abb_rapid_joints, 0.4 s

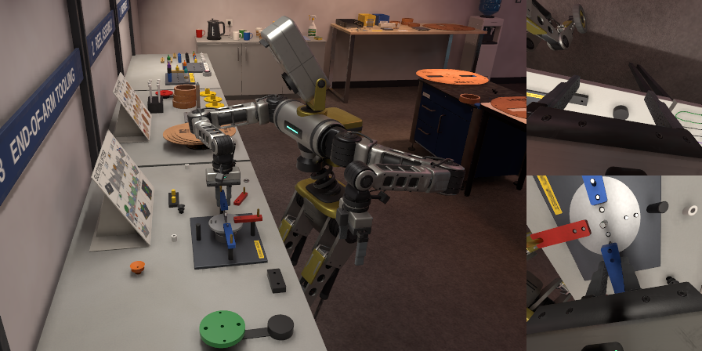R joints 81 20 -86 109 -97 94 15, 360 -20 113, 0 0 -100, 96 -28 0, 23. L joints 93 121 -81 128 -84 100 -8, 198 470 187, 0 0 -100, 27 96 0, 110. Torso joints 393. Base. Camera 876 1262 877, -42 -80 -43, -89 45 2
T_ROB_R: MoveAbsJ [81.5,20.3,-85.9,109.5,-97.1,93.6,14.8], vmax, fine, tool0;
T_ROB_R: g_MoveTo 23.5;
T_ROB_L: MoveAbsJ [93.0,120.6,-80.7,127.9,-83.8,100.3,-8.1], vmax, fine, tool0;
T_ROB_L: g_MoveTo 110.0;
Set_torso [392.7];
Set_base [0.0,0.0,0.0];

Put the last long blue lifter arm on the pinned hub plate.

T_ROB_R: MoveAbsJ [80.7,20.4,-86.6,109.5,-98.1,93.0,14.7], vmax, fine, tool0;
T_ROB_R: g_MoveTo 0.0;
Set_base [-0.1,0.0,0.0];
